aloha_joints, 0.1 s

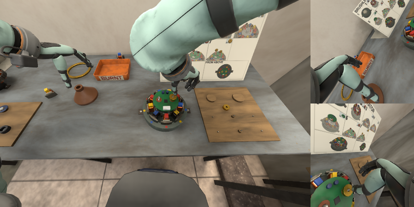R joints 161 33 -122 113 146 -94 173, 440 -64 969, -1 0 -100, 48 -88 0, 35, tips 13 16 105, 20 63 105, 6 64 105. L joints 55 68 4 129 127 -134 89, 463 268 1003, 0 0 -100, -97 26 0, 81, tips 13 10 103, 18 -89 104, 3 -90 105. Torso joints 138. Base. Head 3 41. Camera 214 7 1230, 54 4 -84, 6 -100 -1
[0.961, 1.190, 0.074, 2.256, 2.208, -2.338, 1.546, 1.00, 0.013, 0.010, 0.103, 0.018, -0.089, 0.104, 0.003, -0.090, 0.105, 2.806, 0.579, -2.128, 1.970, 2.556, -1.639, 3.015, 0.44, 0.013, 0.016, 0.105, 0.020, 0.063, 0.105, 0.006, 0.064, 0.105, 0.138, 0.000, 0.000, 0.000, 0.059, 0.721]

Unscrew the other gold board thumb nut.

[0.969, 1.192, 0.070, 2.256, 2.210, -2.337, 1.549, 1.00, 0.013, 0.010, 0.103, 0.018, -0.089, 0.104, 0.003, -0.090, 0.105, 2.910, 0.404, -2.238, 1.866, 2.780, -1.566, 3.015, 0.44, 0.013, 0.015, 0.105, 0.020, 0.063, 0.105, 0.006, 0.064, 0.105, 0.137, 0.000, 0.000, 0.000, 0.059, 0.722]
